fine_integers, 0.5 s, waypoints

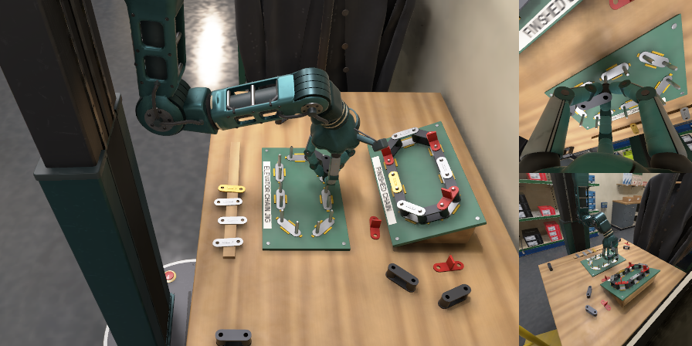R 360 -1 69, -1 0 -100, -89 -46 0, 13, tips 0 -14 152, 13 8 152, -13 7 152. Base. Camera 177 -681 752, 4 71 -70, 100 -5 1
36003,-110,6892,26865,-16277,-114,1293,0,-1397,15167,1335,771,15157,-1292,746,15194,0,0,0

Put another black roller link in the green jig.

36204,-154,6603,27387,-16439,-554,0,0,-524,14686,144,76,14476,-25,-35,14427,13,0,2
